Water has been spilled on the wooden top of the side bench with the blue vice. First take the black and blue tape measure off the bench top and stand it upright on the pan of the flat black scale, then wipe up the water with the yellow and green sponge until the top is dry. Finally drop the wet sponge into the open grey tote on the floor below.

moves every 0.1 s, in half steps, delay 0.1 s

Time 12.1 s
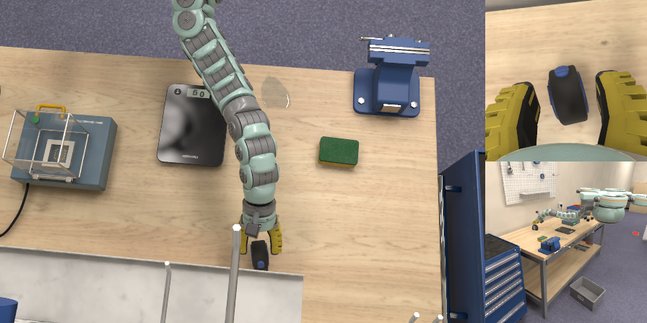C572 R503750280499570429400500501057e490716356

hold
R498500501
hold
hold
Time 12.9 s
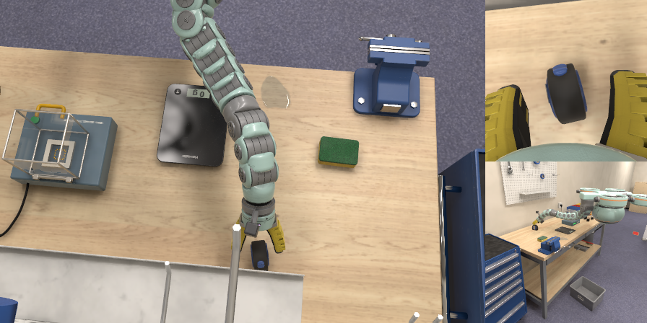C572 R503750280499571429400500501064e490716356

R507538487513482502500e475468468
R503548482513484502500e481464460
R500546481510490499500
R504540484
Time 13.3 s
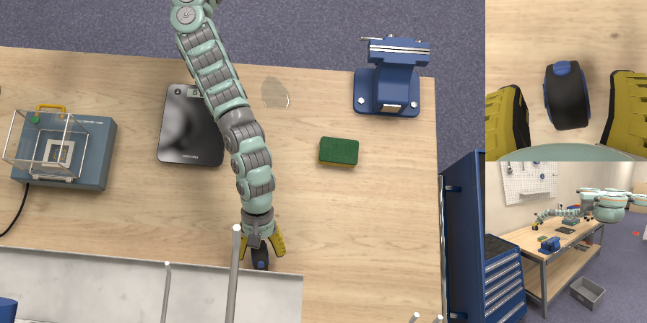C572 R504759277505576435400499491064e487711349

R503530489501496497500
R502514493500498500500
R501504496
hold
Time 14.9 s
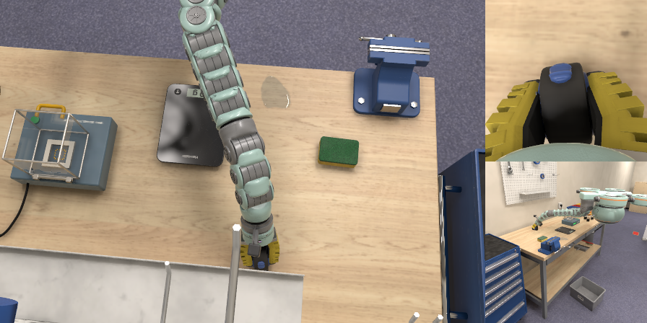C572 R504763275506577436401500490029e489712347

R501480502e496468495
R499454504
R495430512
R487430525e470448526
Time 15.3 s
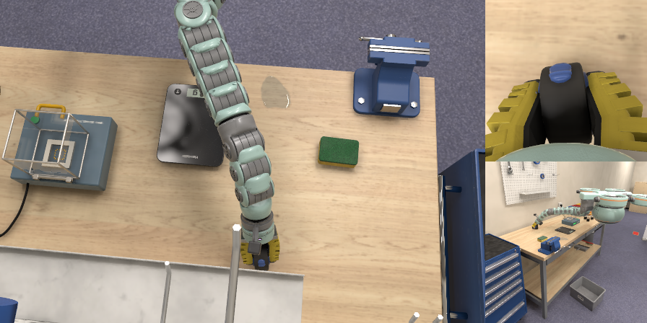C572 R504757276506576436401500490029e488706346

R489454524e474476525
hold
hold
hold
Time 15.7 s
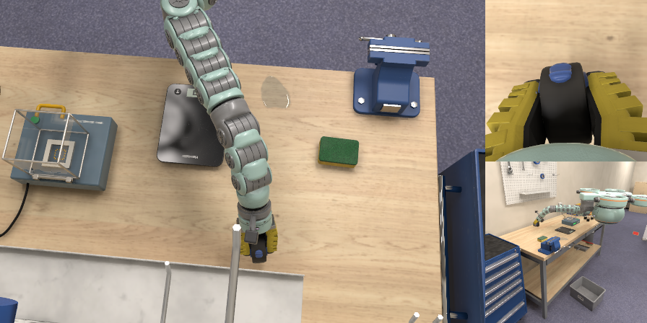C572 R503749280507577436401500490029e484700350

hold
hold
hold
hold
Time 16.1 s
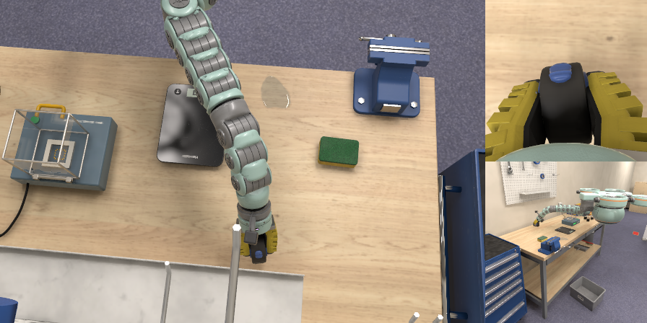C572 R502749279507577436401500490029e484700350

hold
R500496500
Re500550506
Re502566508
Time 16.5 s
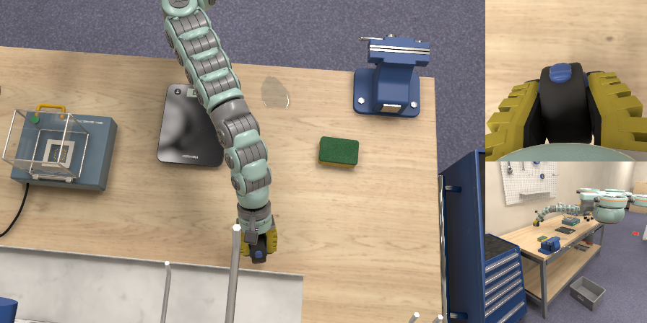C572 R503749279507577436401500489029e484702350

Re507558508
R495500497e509532503
Re513522500
Re516524504
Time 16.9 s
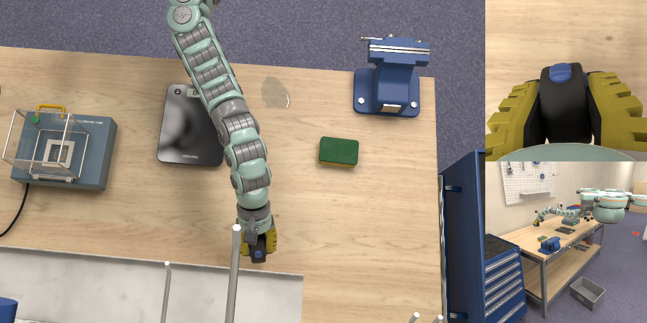C572 R502749279506577436401500490029e486711352

Re513520502
R501498502e514520504
R489500518500512500500e519526519
R478496543500526500500
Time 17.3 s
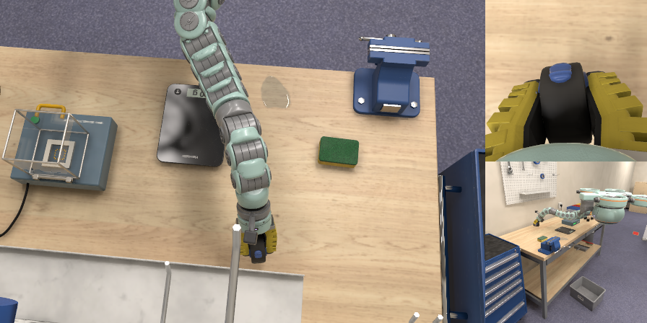C572 R501749281505577436400500492029e489716353

R468500558499538498500
R465500561499542498500
R465502561502542499500
R466500561503542501500e562522537
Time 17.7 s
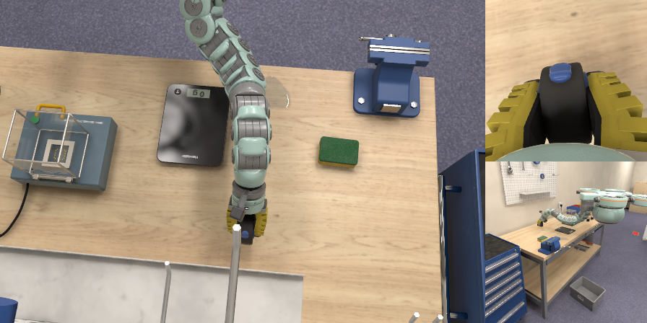C572 R495749293489576436402501519029e500723365

R467502563503542501500e556522533
R468498560501542502500
R468498560501542502500
R468498560501542502500
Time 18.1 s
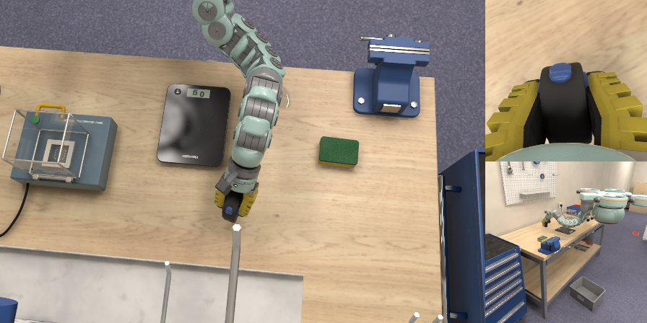C572 R487749306471577443411500546029e510727372

R468498560500540500500
R466498561500540500500
R469498562503540501500e521506521
R466496561503542501500e514504519
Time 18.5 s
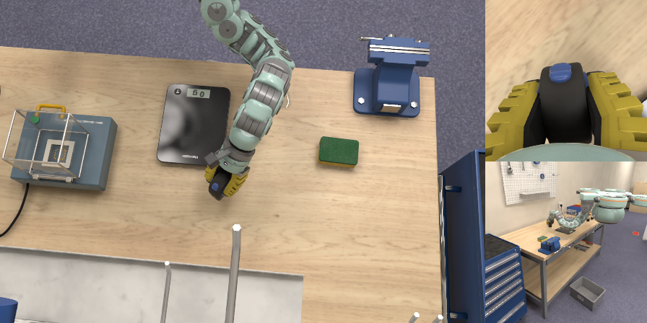C572 R480749319456577453427500569029e515729377

R468498560500542500500e514500517
R466500561500542500500e515494521
R466498561500540500500e512490519
R466496561501540502500e508496512
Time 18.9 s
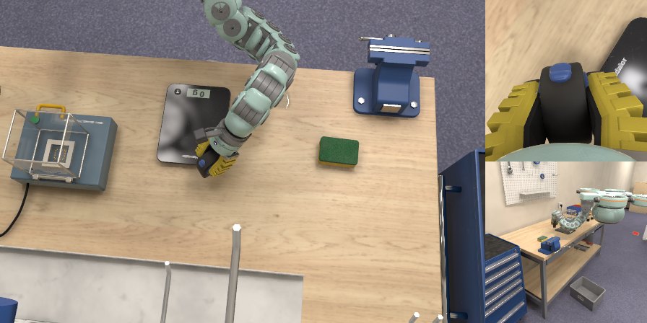C572 R473749332445577467450500586029e517728382

R468496560503540501500e507492510
R468498560503540501500e502494506
R466496559500540500500e499496504
R468500560500540500500e497500505
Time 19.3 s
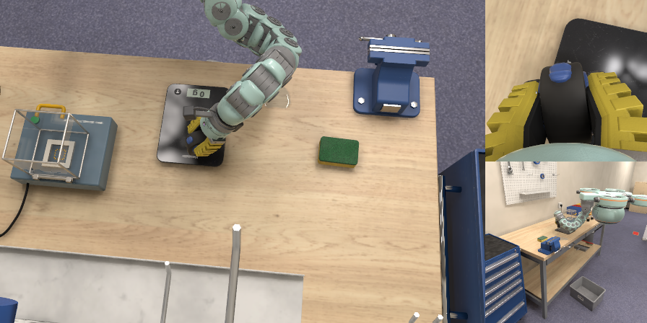C572 R466749344438577484475500597029e518727384

R470516558500538500500e494508508
R474534550501534502500e488526508
R482544535501522502500e489532512
R492542515500510500500
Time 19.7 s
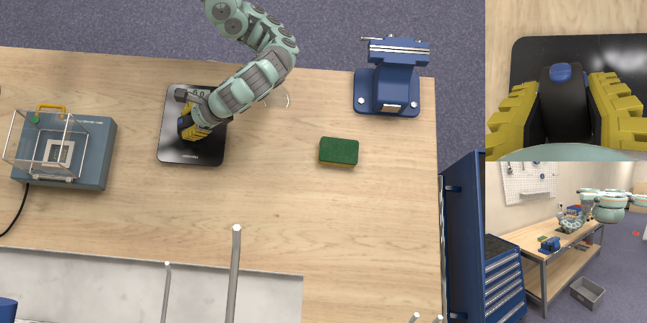C572 R461755355435576498498500600029e516731386

R499528503
R502510499
hold
hold
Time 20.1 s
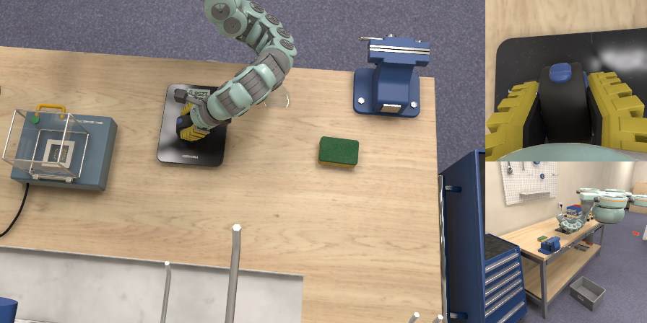C572 R460757355435576499499500600029e516733387

R502510499501500497540
R502510499501500497540
R504508501499500498540
R504508501499500498540
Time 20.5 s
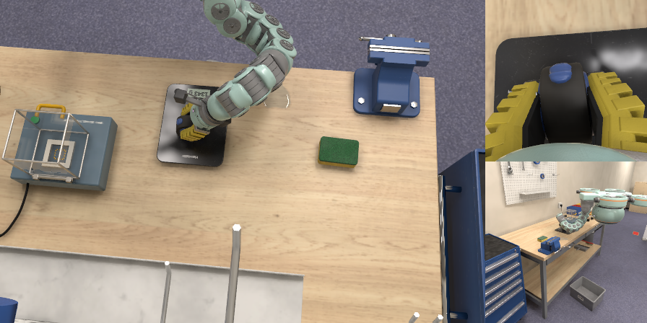C572 R460757355435576500500500600030e516733386

R503508501499498498540
R499496498500498500540
R506476498500500500540
R512454498500500500535
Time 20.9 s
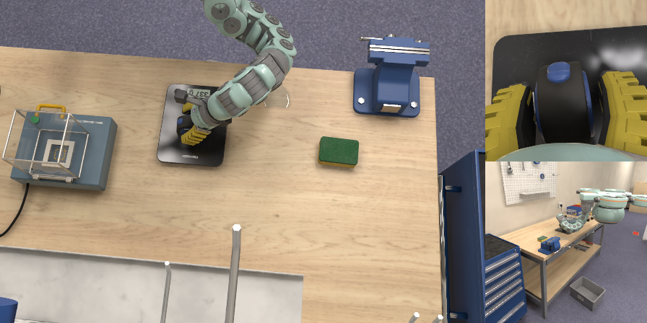C572 R461757355435576500499500600060e516733386

R516430499e516450483
R518414498e521438481
R516418499
R513438500
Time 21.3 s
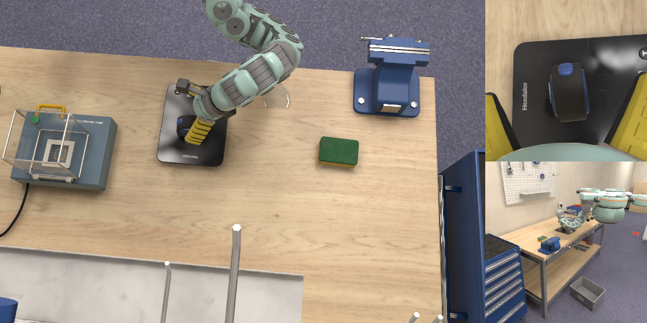C572 R465741355436576499499500600087e520722383

R507468502
Re502482499
R500498500
hold
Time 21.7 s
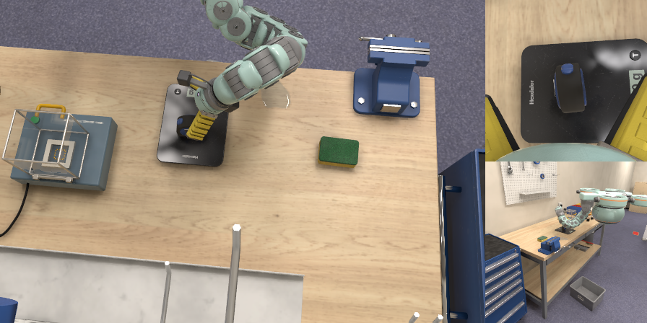C572 R466737355436577500499500600087e521718382

hold
hold
hold
hold
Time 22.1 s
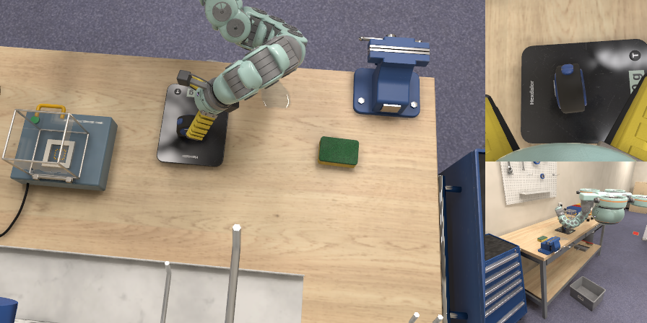C572 R466736355435576500499500600087e521718382

R499502498497500499500
R501502496496502499500
R503504491493504498500
R505504488491504499500
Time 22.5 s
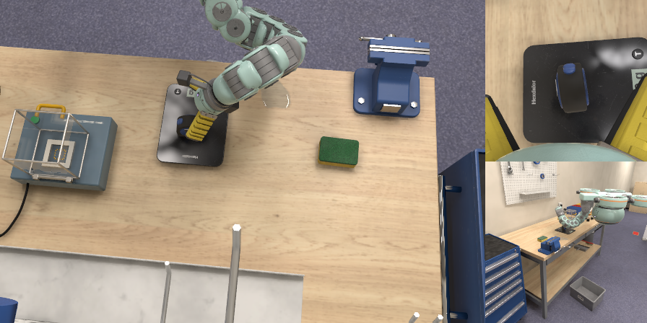C572 R466737354436577498501503600087e521718382

R505506484487506498500
R507508481482508497500
R507510477480510496500
R509510474478510496500
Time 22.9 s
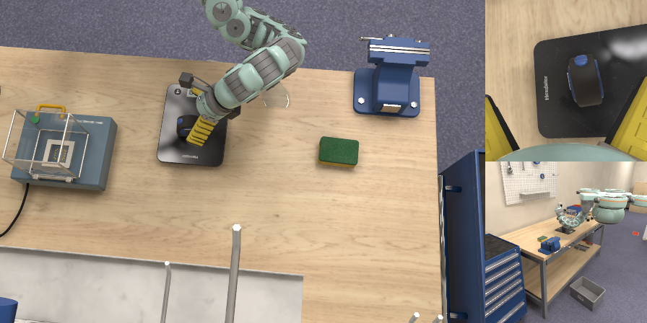C572 R467738350437578493506514599087e520719382

R511510469477512494500
R515512468474512491500
R516512464470514490500
R518514463467514489500
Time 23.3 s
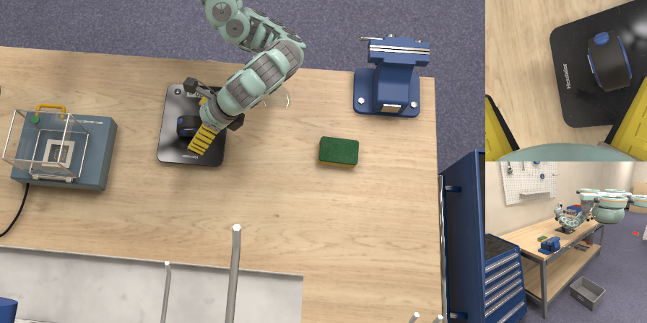C572 R470741344440579484516531594087e520721381

R521512460467516487500
R522512457466518485500
R524512455464518484500
R526512454462518480500
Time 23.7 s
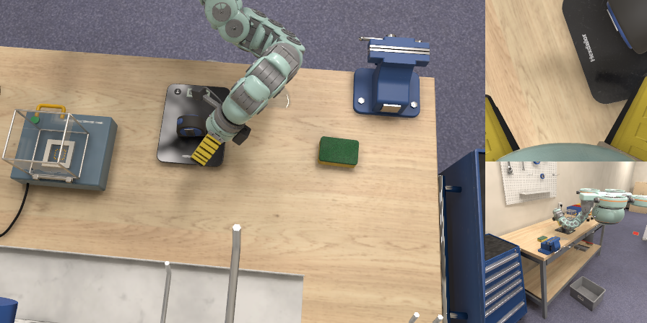C572 R474744335446579471531550581087e519723381

R530514455463520476500
R534512456463520474500
R536512455464520471500
R539512457465522469500
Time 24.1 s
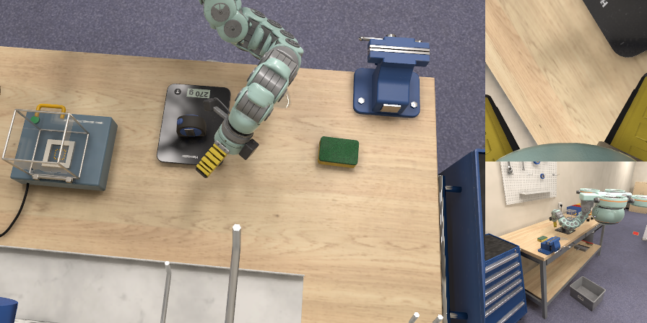C572 R481746325455579458551562560087e519725381

R542512460466522464500
R546512461467522462500
R549512464469520459500
R553512467472520456500
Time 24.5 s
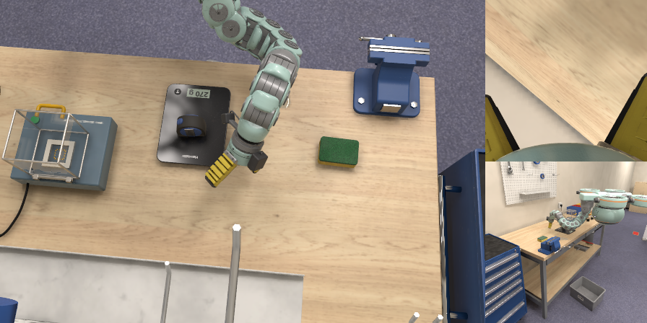C572 R491749317468578446574556536087e518726381

R554510471475520453500
R555510475479522452500
R557510480483522451500
R560512485487520450500
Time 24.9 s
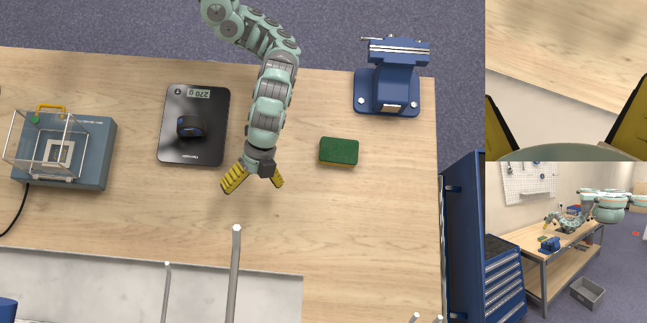C572 R502751312485576437593532516087e518727382

R560512492492520448500
R560514498496520447500
R560514504500520448500
R559514509505522448500
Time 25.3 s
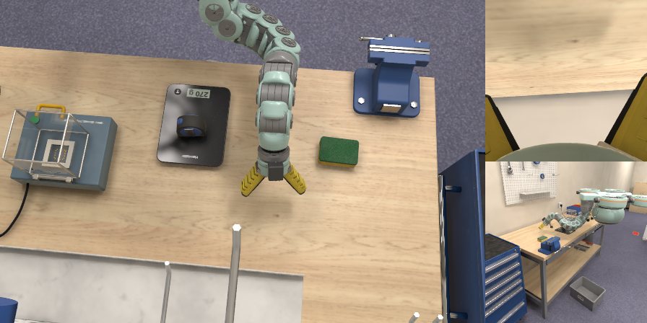C572 R515754311504576435600495501087e518727384

R556512512509522447500
R553510515513522448500
R550510520518522449500
R547508523523524451500
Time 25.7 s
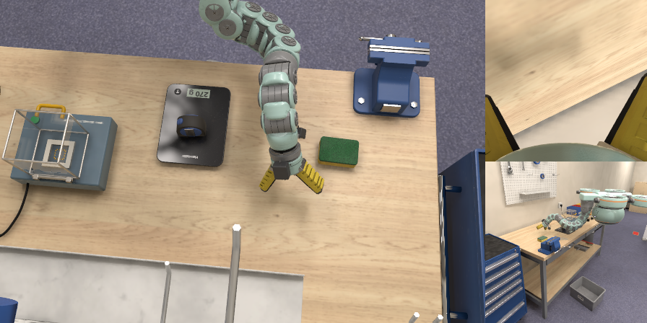C572 R526756314522577440590460483087e518728385

R543506524527526452500
R539502524529526453500
R534500523530526455500
R529498527533526458500
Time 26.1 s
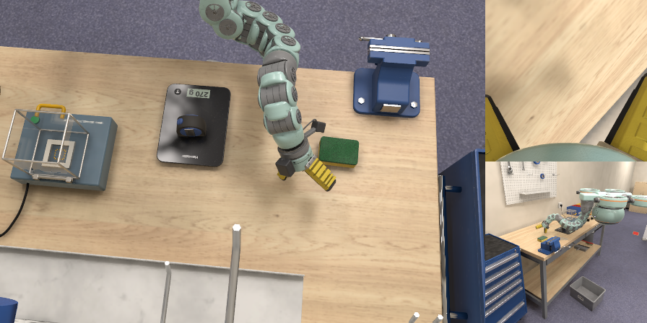C572 R534757319538577449567439458087e518728385

R527498527536526460500e427594447
R525496528536526462500e333610401
R523480535541528462500e305574397
R534456548549528456500e310532408
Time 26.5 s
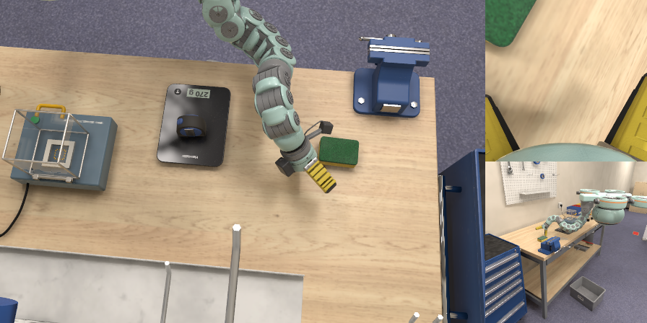C572 R537759319546576453547435440087e513737381

R537470572563530453500e325520422
R535468592573530450500e344500435
R533464601581532452500e366480447
R529468602584532455500e391470458
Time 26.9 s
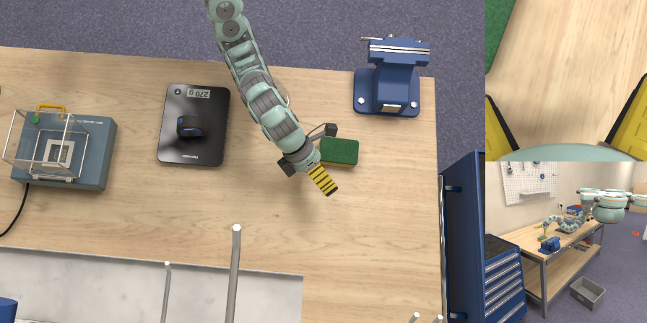C572 R541757322556573460525439425087e498743373

R523476593581530463500e420470472
R517482574568526470500e449476482
R511488541546518479500e477490493
R509492522531512484500e492498494
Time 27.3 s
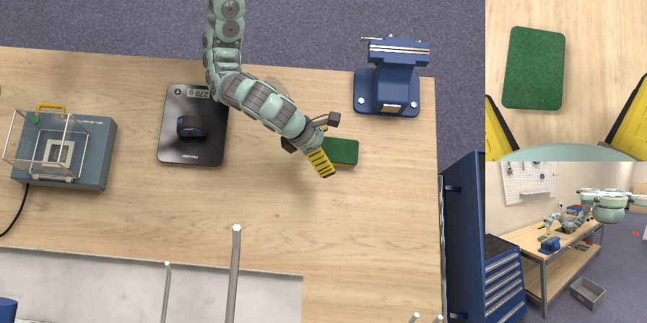C572 R544753336566573480500474404087e487738370

R506492519527512487500e492498496
R505492517522510491500e493498498
R504492513519510494500e495496497
R502494512517508495500e495496497
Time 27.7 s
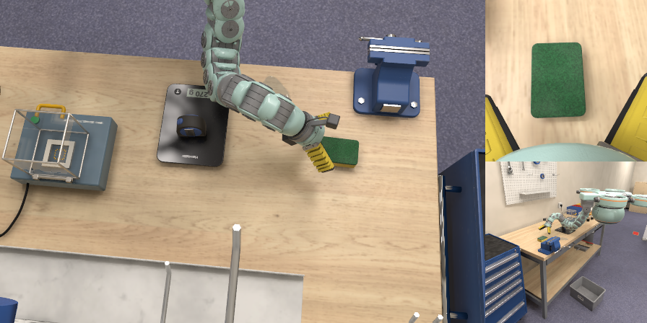C572 R545751339569571487491491401087e486738369

R501496510515506495500e496498499
R500496508511504495500e496500499
R502496506508502498500e497500499
R501498504504502499500e497498499
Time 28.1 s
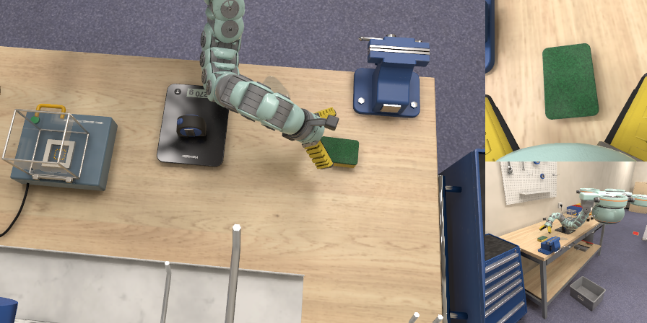C572 R545751341571570491487500401087e485738369

hold
hold
R502504499501500502500
R511522496502500512500
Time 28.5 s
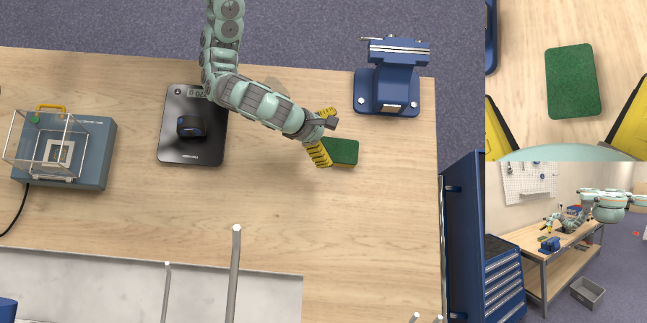C572 R546751341571570491487500401087e485737369

R525542494503502522500
R534556494501502525500
R532558494503504522500
R524552495
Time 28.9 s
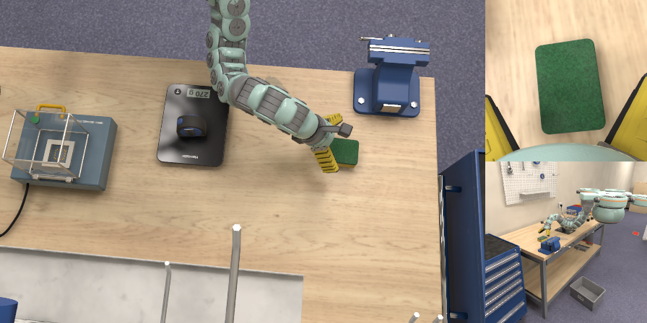C572 R551761340559580492486500401087e494738369

R516538497500502506500
R506522498
hold
R499500498
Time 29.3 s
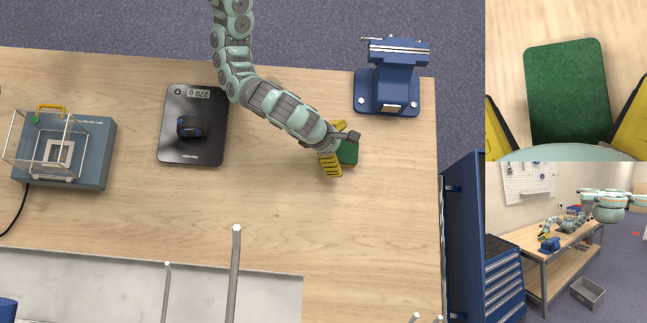C572 R554766340557582491485500401087e497739370

hold
R500502500500500500460
R500500500500500500460
R500500500500500500460
